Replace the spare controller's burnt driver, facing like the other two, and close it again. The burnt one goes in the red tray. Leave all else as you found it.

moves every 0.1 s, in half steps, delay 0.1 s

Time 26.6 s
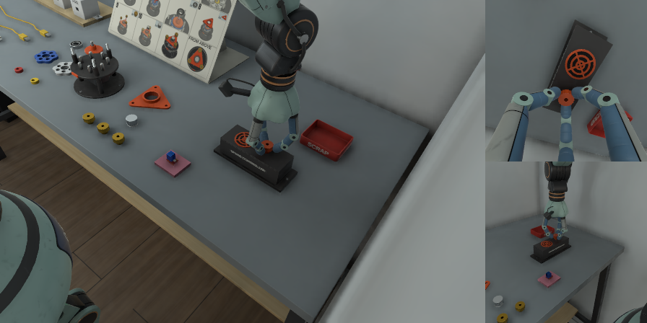C547 R522625377500600500562500579020t500482646i515510646m484509646e469500348

R500498500499398498500
R500500500500398500500
R500500500500398500500
R500498500500400500500
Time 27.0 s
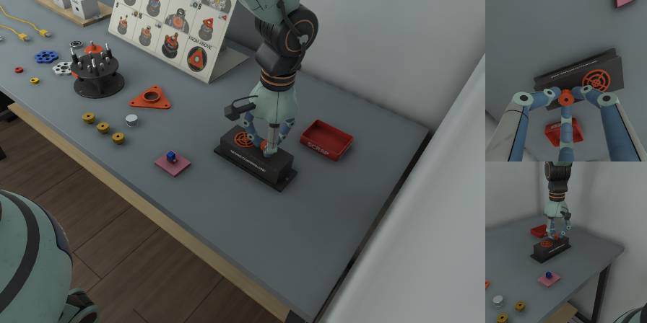C547 R522625377500600500488500599020t500482646i516509646m485510646e469500348

R500500500499398498500
R500500500499398498500
R500498500500396500500
R500500500498396501500i490495495
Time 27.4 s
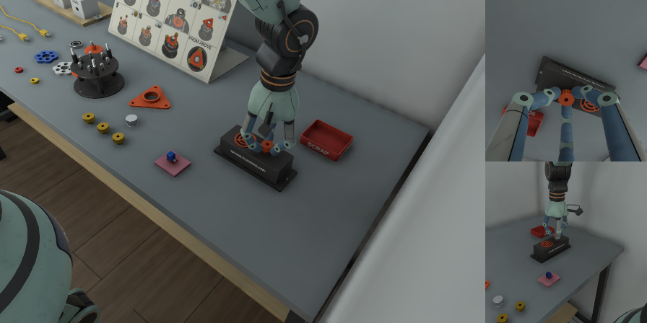C547 R522625377500600500422500562020t500482646i516509646m485510646e469500348

R500500500499396498500
R500498500500400500500
R500498500500422500500
R500500500500462500500
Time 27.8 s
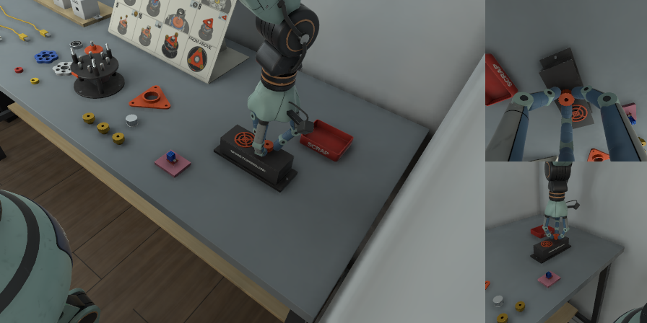C547 R522625377500600500401500489021t500482646i516509646m485510646e469500348

Rt500507497i491495496m509495496
Rt500506498i493496497m508496497
R499500498500500500500
hold
Rt500506497m508497496
R500500500500502500500t500503499i497498499m504498498
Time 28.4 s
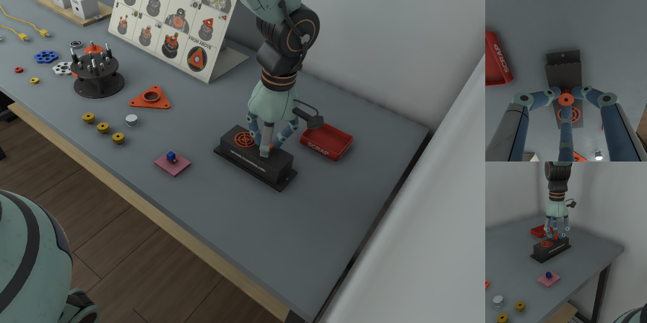C547 R522625377499600500404500472021t500482647i516510646m484510647e469500348

R500500500500506500500t500501500i500500501m500500501
R500500500500532500500t500498500i502501500m498501500
R500500500500574500500t500496500i503502500m497502500
R500500500500600500500t500496499i503502499m496502499
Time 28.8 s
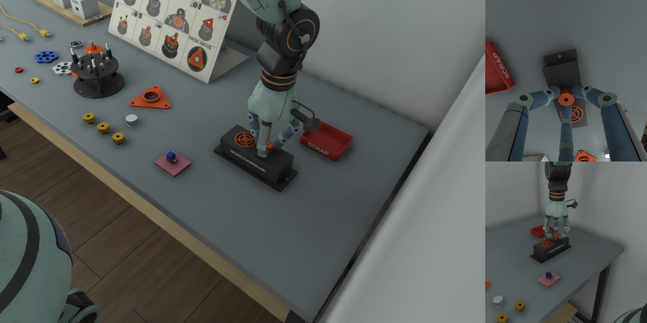C547 R522625377500600500400500491024t500480647i518510647m483511647e469500348

R500500500500606500500t500497500
R500500500500608500500
R500500500500610500500m499500500
R500500500500608500500
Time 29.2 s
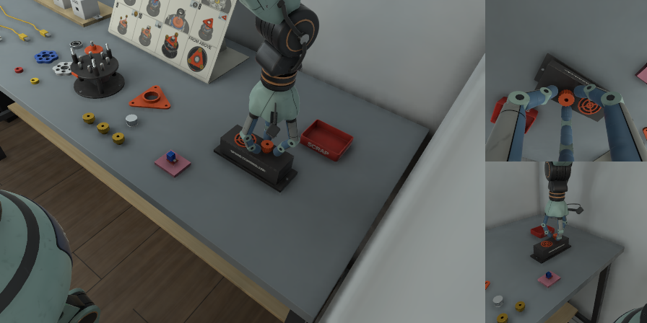C547 R522625377500600500425500566031t500476647i520512646m479513646e469500348

R498500501501608502500
R498500501503608501500i501500501
R500500500500610500500
R502500499500608500500
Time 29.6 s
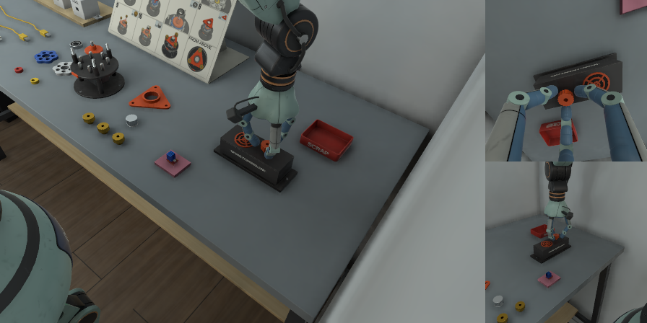C547 R522625377500600501499499600032t500476647i521512647m479512646e469500348

R500500500500610500500
R500500500500610500500
R500500500501608502500
R500500500503608501500
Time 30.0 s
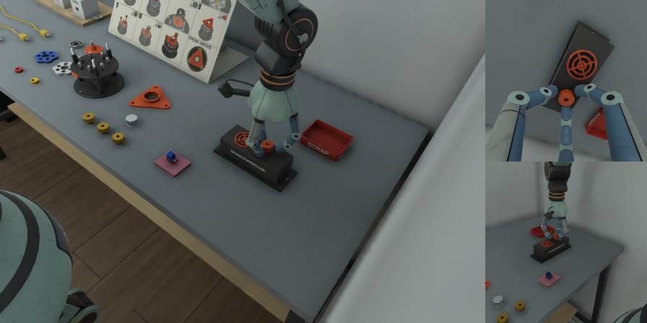C547 R522625377500600500574500568032t500476647i521512647m479512646e469500349

R500500500500608500500
R500500500500610500500
R500500500500608500500
R500500500500608500500
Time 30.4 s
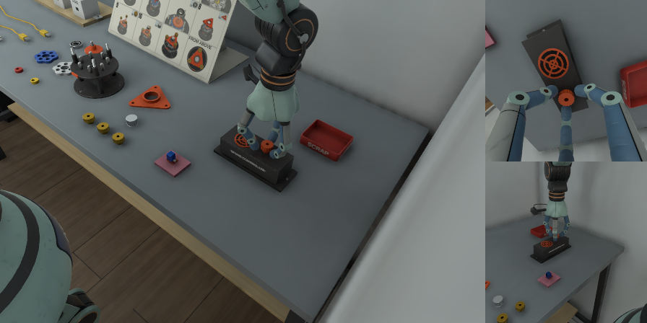C547 R522625377500600500600500492032t500476647i521512647m479512646e469500349

R500500500500610500500
R500500500502608499500
R500500500502608499500
R500500500500610500500
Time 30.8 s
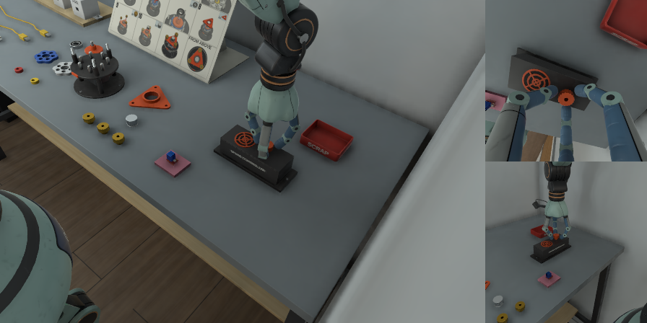C547 R522625377500600500561500421032t500476647i521512647m479512646e469500349

R500500500500608500500
R500500500500608500500
R500500500501608502500
R500500500502608499500
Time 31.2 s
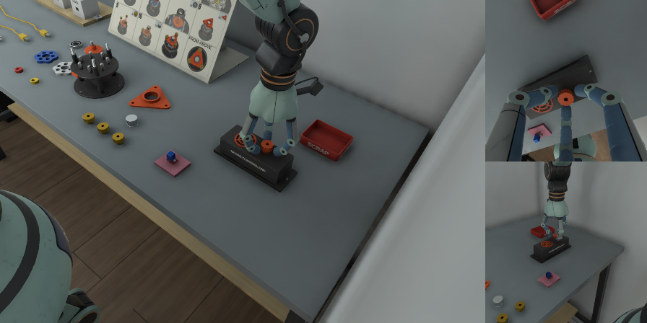C547 R522625377500600499483499402032t500476647i521512647m479512646e469500349

R500500500500610500500
R500500500500584500500
R500500500500538500500
hold
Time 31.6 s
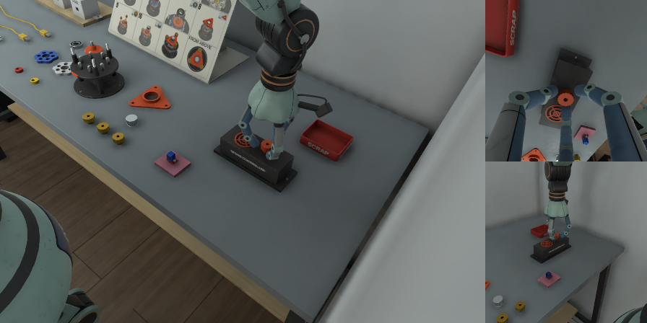C547 R522625377500600500424500435032t500476647i521512647m479512646e469500348

R500500500500500500500
hold
Rt500505500i495497500m504497500
hold
Rt500506500i495497500m504497500
Rt500501500i494497500m504498500
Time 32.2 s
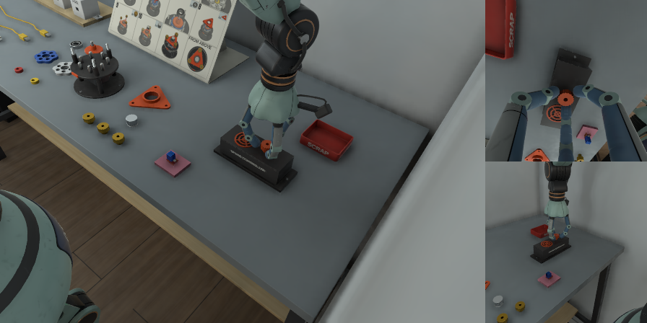C547 R522625377500600500423500436025t500480647i518510647m481511647e469500348

Ri498499499m504498500
R500500500t500505498i495497497m504498498
Rt500509496i491495495m507496496
Rt500510496i489494495m509495495
R500500500500476500500
R500498500500436500500i490494494m509494495
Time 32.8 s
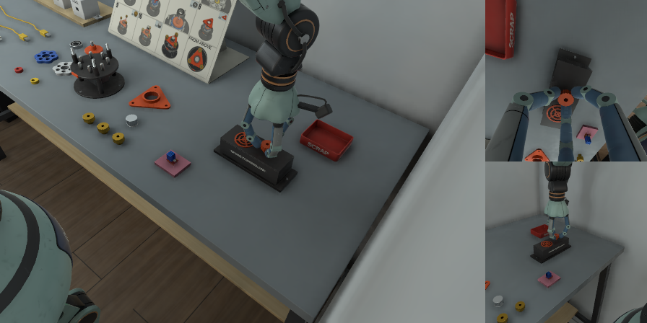C547 R522625377500600500424500436021t500481647i516509647m484510646e469500348

R500498500500408500500i490493494
R500498500500400500500t500509496i489492494m510494495
R498498501500398500500
R498498501499398498500t500510496m511495495
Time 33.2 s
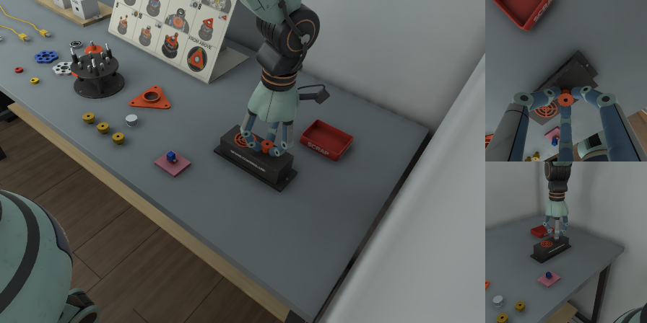C547 R522625377500600500475500403020t500482647i515509647m483509646e469500348

R500498500499396498500i490492494
R499498498500398500500
R499498498500398500500
R499498498500396500500
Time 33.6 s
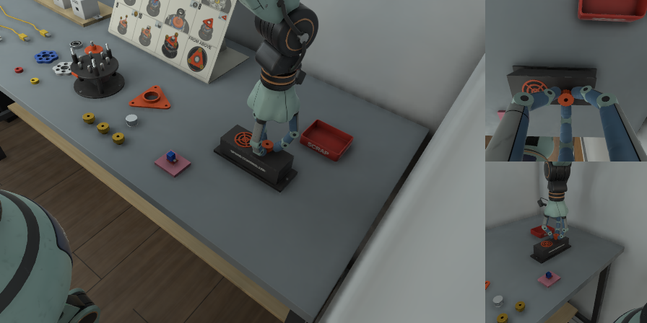C547 R522625377500600500550500413020t500482647i515509647m484509646e469500348

R500498500500398500500
R500498500500400500500
R500498500499398498500
R499498498499396498500
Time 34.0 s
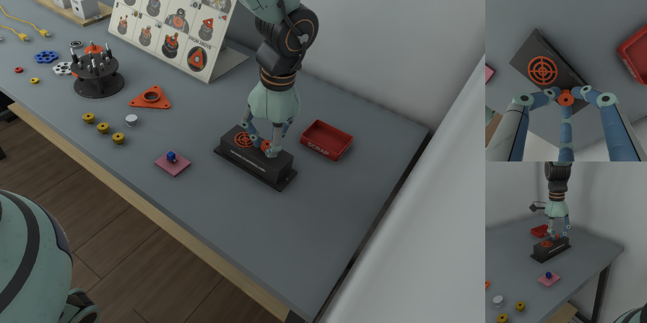C547 R522625377500600500596500474020t500482647i516509647m484509646e469500348

R499498498498396501500
R500500500498398501500
R500498500500398500500t500509496m509493495
R500498500500398500500
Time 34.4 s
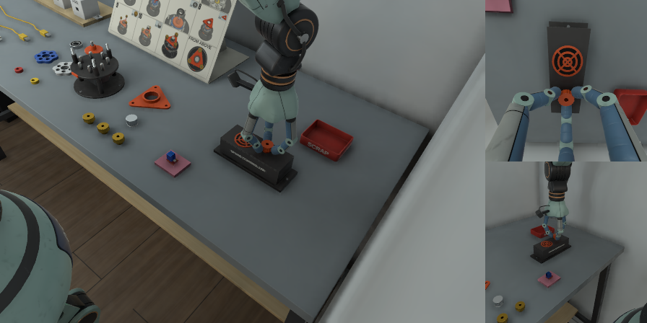C547 R522625377500600500587500550020t500482647i516509647m484510646e469500348

R500498500499398498500
R500498500499398498500
R500498500500398500500
R500498500500398500500
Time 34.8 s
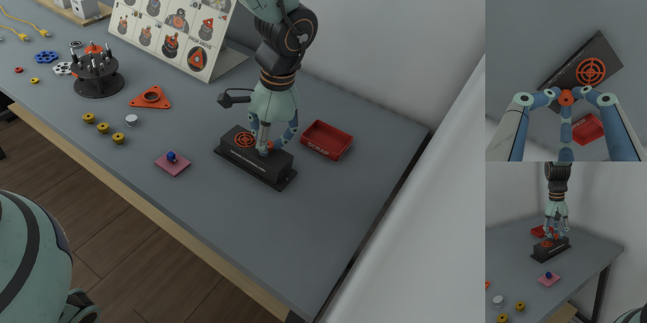C547 R522625377500600500527500596020t500482647i516509647m484509646e469500348

R500498500500398500500
R500498500500398500500
R500500500499398498500
R500498500499396498500
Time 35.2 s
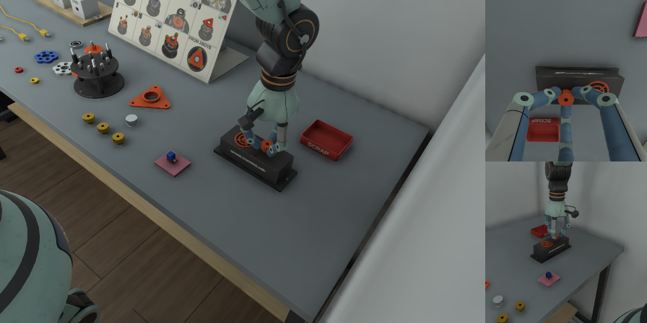C547 R522625377500600501451499587020t500482647i515509647m484509646e469500348

R500498500500398500500
R500498500500398500500
R500498500499398498500i490491495m510494495
R500498500499398498500
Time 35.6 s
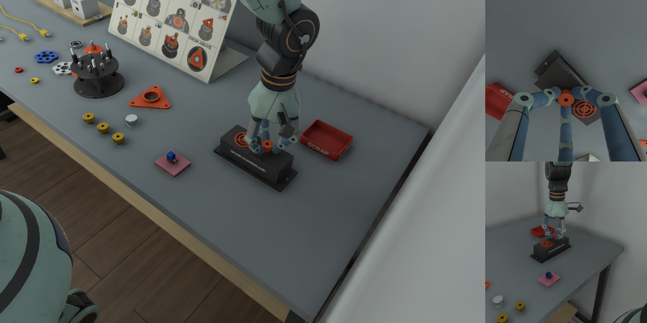C547 R522625377500600500404499527020t500482647i515509647m484509646e469500348

R500498500500422500500
R500500500500462500500
hold
hold
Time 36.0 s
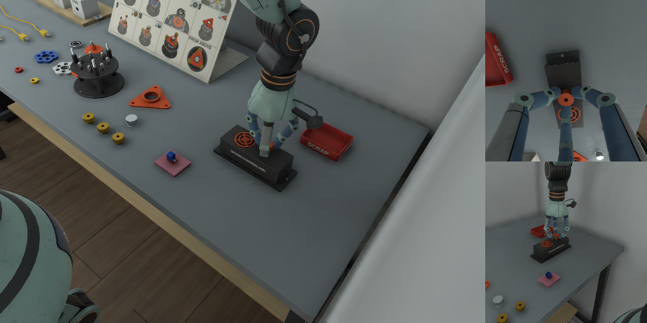C547 R522625377500600500404500472020t500482647i516509647m484509646e469500348

R500498500500504500500t500507497i492493496m508495496
R500498500500516500500t500502499i497498499m503498499
R500500500500552500500t500499500i501501500m499500500
R500500500501588502500t500497500i502502500m497501500
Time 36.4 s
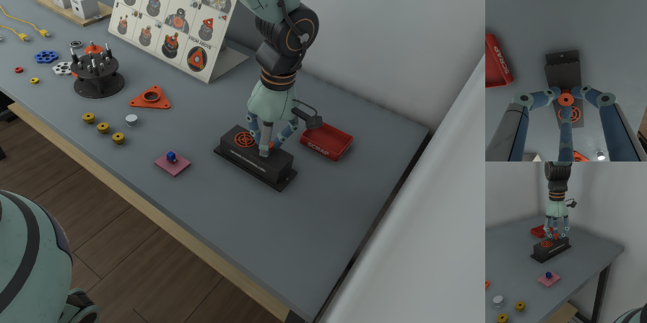C547 R522625377500600500403500477021t500481647i516509647m484510646e469500348

R500500500501602502500t500495500i504503500m496502500
R500500500500606500500m496502500
R500500500500606500500m498501500
R500500500500608500500
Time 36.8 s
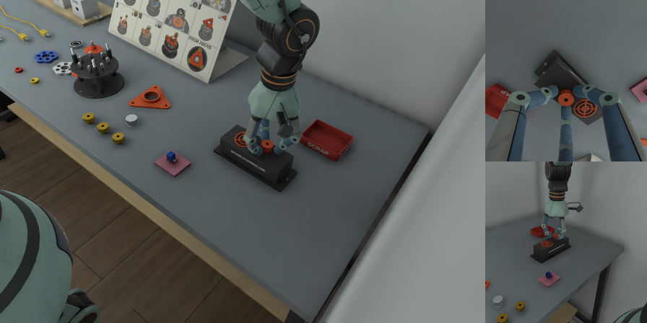C547 R522625377500600500412500548030t500476647i520511647m480511647e469500348

R500500500500608500500i501500499
R500500500500608500500
R500500500501608502500
R500500500501606502500
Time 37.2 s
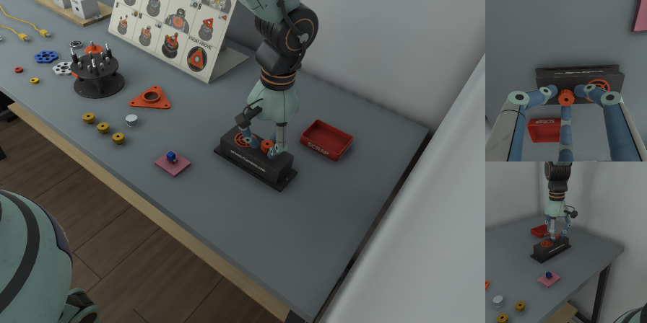C547 R522625377500600500476500597032t500476647i521512647m479512647e469500348

R500500500500606500500
R500500500500606500500
R500500500502606499500
R500500500502606499500
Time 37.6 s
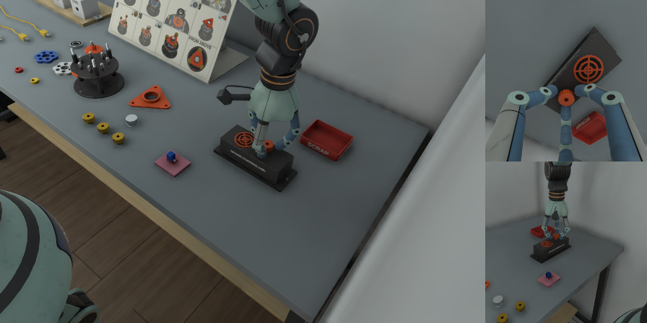C547 R522625377500600500554500584032t500476647i521512646m479512647e469500348

R500500500500608500500
R500500500501608502500
R500500500501606502500
R500500500500608500500
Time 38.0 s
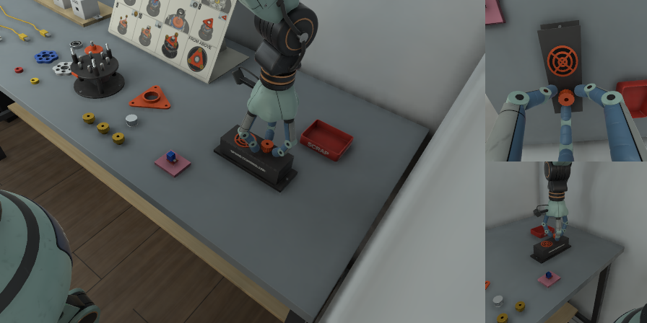C547 R522625377500600500598500519032t500476647i521512646m479512647e469500348

R500500500500608500500
R500500500502608499500
R500500500502606499500
R500500500500606500500
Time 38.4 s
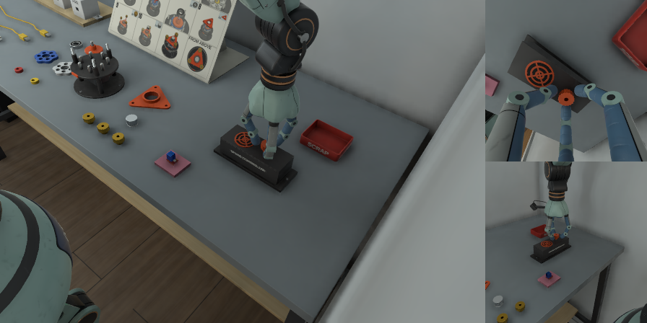C547 R522625377500600500580500441032t500476647i521512646m479512647e469500348

R500500500500606500500
R500500500500608500500
R500498500501608502500
R500500500501606502500
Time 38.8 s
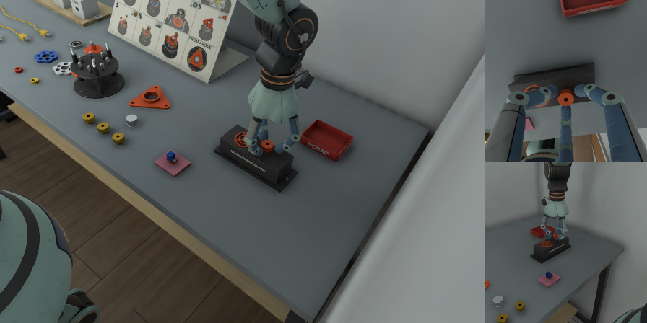C547 R522625377500600499512499401032t500476647i521512646m479512647e469500349

R500500500500606500500
R500500500500600500500
R500500500500562500500
R500500500
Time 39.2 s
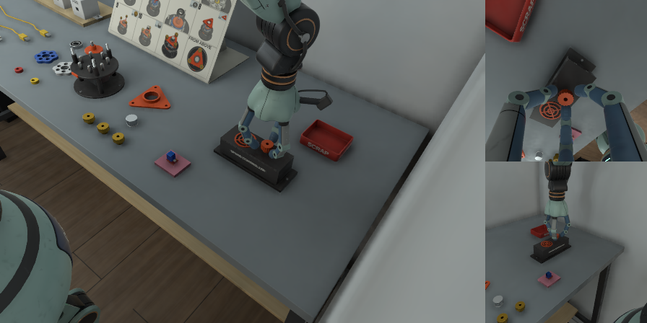C547 R522625377499600500437500422032t500476647i521512646m479512647e469500348

hold
hold
Rt500506500i496498500m504498500
hold
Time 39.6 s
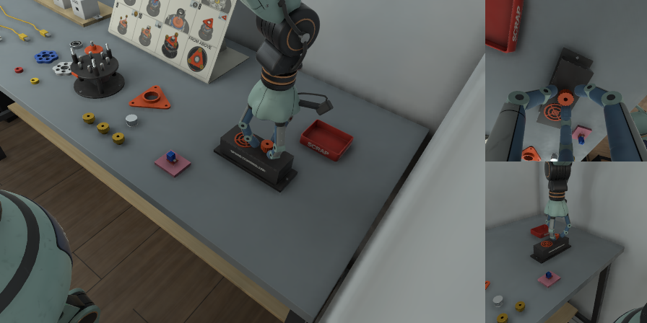C547 R522625377499600500430499428032t500476647i521512646m479512647e469500348

Rt500506500i496498500m504498500
Rt500501499i496498500m504497500
Ri496498500m505497500
Rt500504499i498499499m502499499
Rt500508498i495497497m505497497
Rt500511496i491495495m509495494
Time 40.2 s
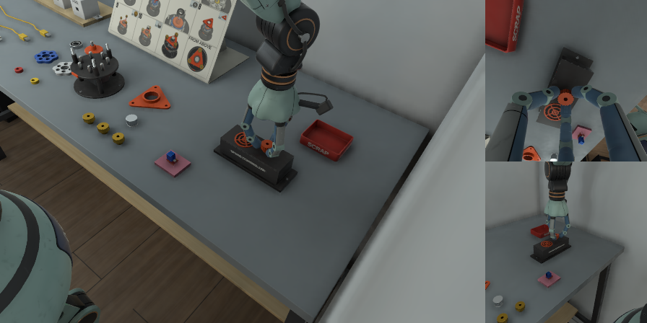C547 R522625377499600500431499428022t500480647i517509647m484509647e469500348

R500500500500476500500t500511495i489494494m511494494
R500500500500432500500
R500500500499402498500i490494495
R499500498499394498500
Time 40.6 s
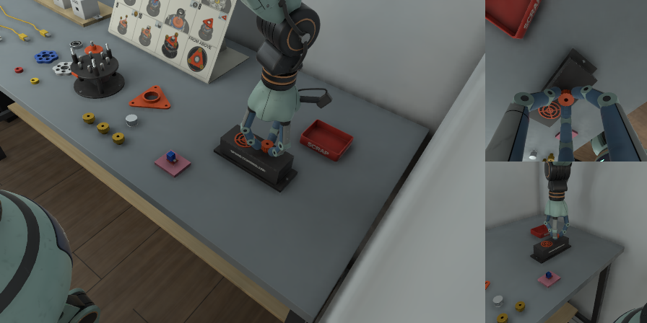C547 R522625377500600500458500409020t500482647i516509646m484509646e469500348

R499498498500392500500
R499498498500394500500
R499500498500392500500
R499500498500392500500
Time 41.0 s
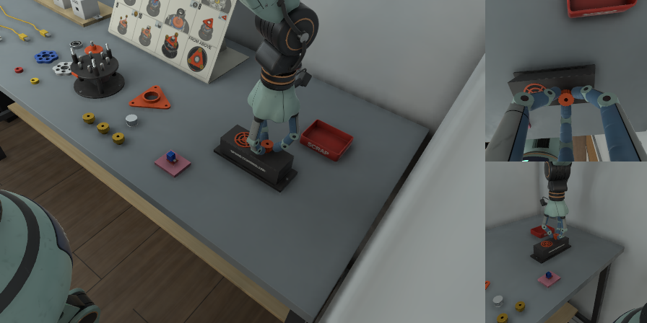C547 R522625377500600500538500407020t500482647i516509646m484509646e469500348

R499498498498392501500
R500498500498394501500
R500500500500392500500
R499500498500390500500
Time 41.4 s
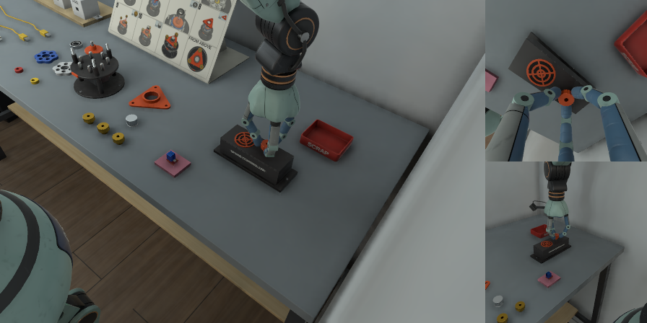C547 R522625377500600500594500465020t500482647i516509646m484509646e469500349

R499498498500394500500
R500498500500392500500
R500500500499392498500
R500500500499392498500
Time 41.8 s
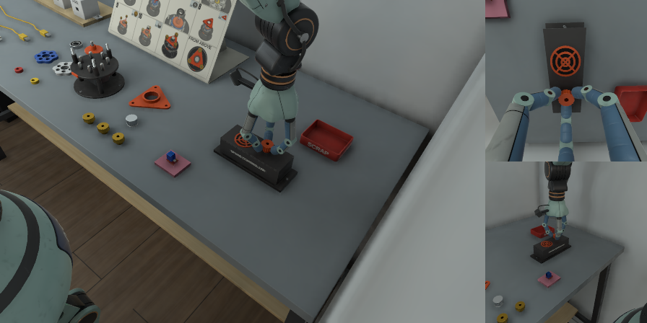C547 R522625377500600500590500545020t500482646i516509646m484509646e469500348

R500498500500390500500
R502500499500394500500
R500500500500394500500
R500498500500392500500
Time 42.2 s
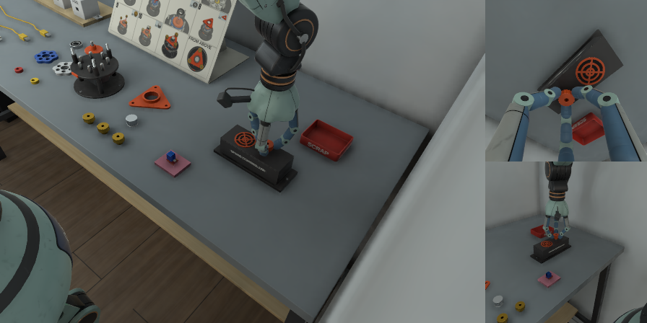C547 R522625377500600501528499596020t500482646i516509646m484509646e469499348

R500500500499392498500
R500500500499392498500
R500498500497392499500
R500500500498392501500
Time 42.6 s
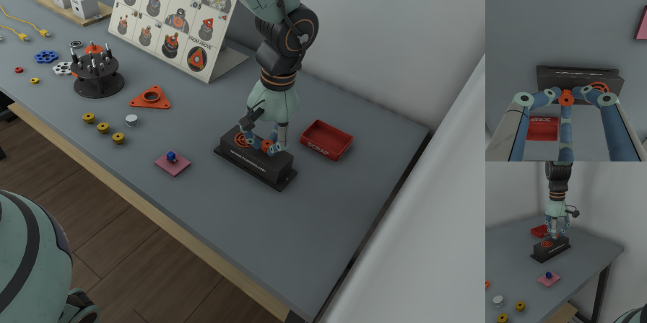C547 R522625377500600501448500586020t500482646i516509646m484509646e469499348

R500500500500394500500
R500498500500394500500
R498498501499392498500t500509497i491492495m512493494
R498500501500392500500
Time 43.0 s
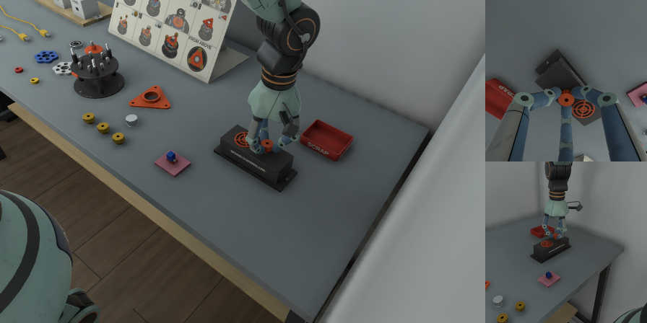C547 R522625377500600500402500520020t500482646i516509646m484510646e469500348

R500500500500418500500
R500496500500460500500i490495495m510494495
R500494500
hold
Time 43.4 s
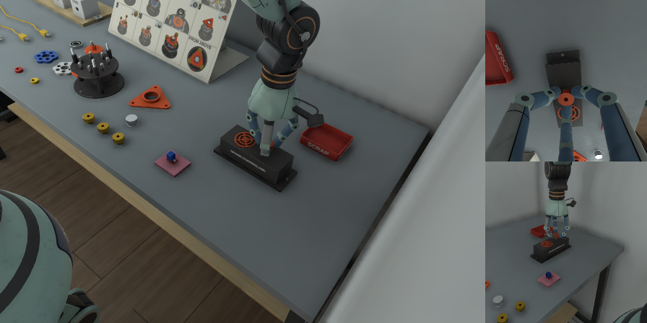C547 R522624377499600500404500472020t500482647i516508646m485509646e469499348

hold
hold
R500488500500504500500
R500478504500512500500
R506474522500532500500
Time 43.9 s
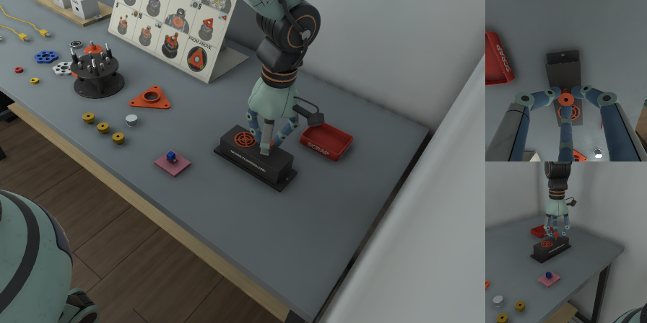C547 R522623377500600500404500474020t500482647i516508646m485509646e468499348

R513478543500554500500
R517486555500568500500
R520496560500572500500
R521504562500572500500t500509496i489495495m510492495
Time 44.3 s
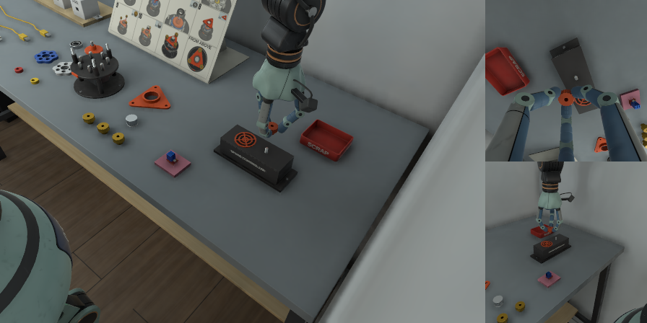C547 R525618385500600500401500510020t500482647i516508646m485510646e468500351

R519512561503572501500
R517526555502574499500
R514540545500574500500
R511552531500572500500
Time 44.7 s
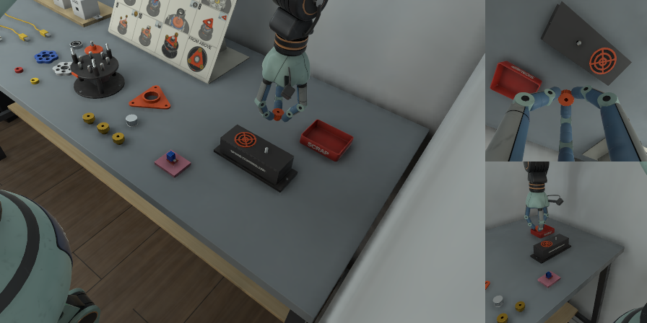C547 R529621398500600500421500561020t500482647i516509646m484509646e471508358

R507560517502568499500
R502558508502548499500
R499550503502524499500
R500536500
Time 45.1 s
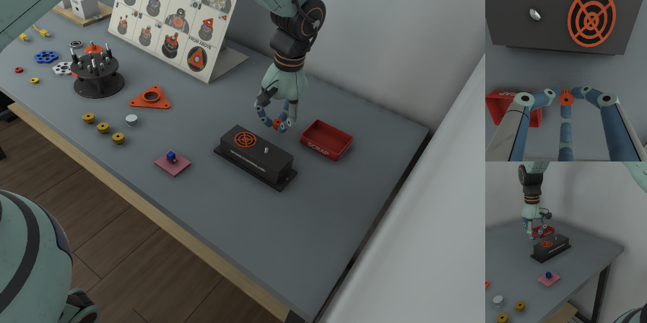C547 R530634403500600500458500591020t500482647i516509646m484509647e475518363

R500520500
R500508500
hold
hold
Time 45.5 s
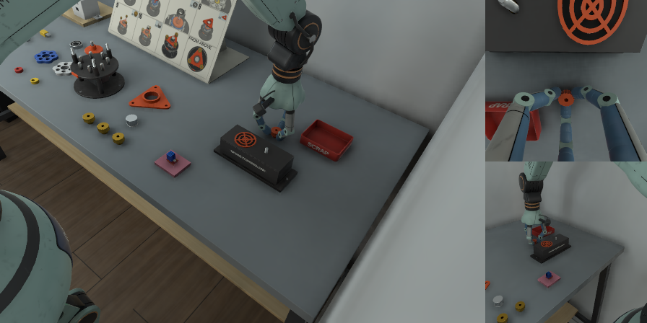C547 R530639403500600500461500592020t500482647i516509646m484509647e476520363

Rt500505498i495497498m506497497
R500500500t500499500i500499500m501500500
R500498500t500498500i502501500m498501500
R500494500t500496500i503502500m496502500
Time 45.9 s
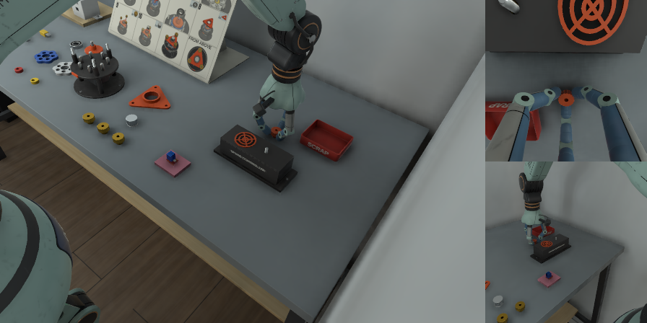C547 R530639403500600500461500592022t500482647i516510646m483510647e476520363

R500480500t500489500i509505500m491505500
R500464500t500478499i519511500m482510500
R498446497t500471499i527516500m474515500
R492438491t500471499i527515500m474515499
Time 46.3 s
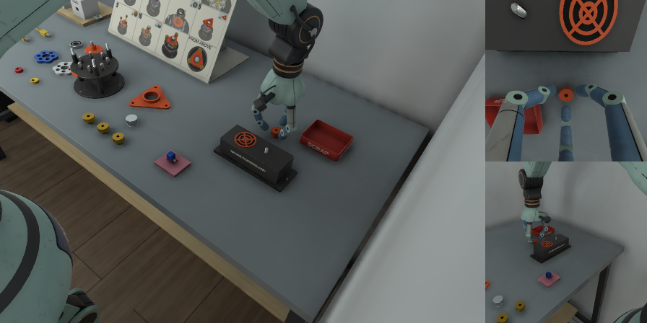C547 R530634403500600500461500592044t500469647i525515647m474515647e475518362

R479440475i518510500
R462450457t500491500
R446470438m496502500
R438490427
